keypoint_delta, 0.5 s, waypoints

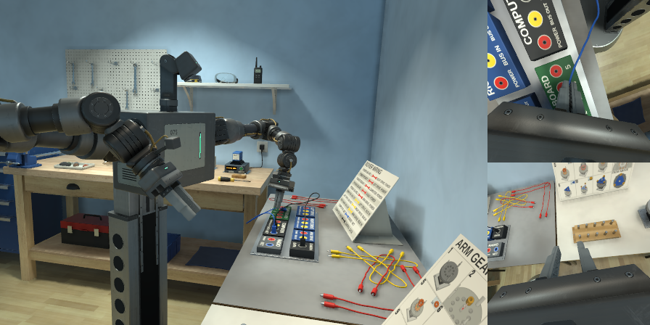R -107 233 728, 70 71 -9, -12 0 -99, 32. L 166 441 1500, -18 97 -18, -71 0 70, 2. Base. Camera 513, 1 16 99, 100 -3 0

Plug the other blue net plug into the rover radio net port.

R501500499 L492522496503501497497501503 B500500500
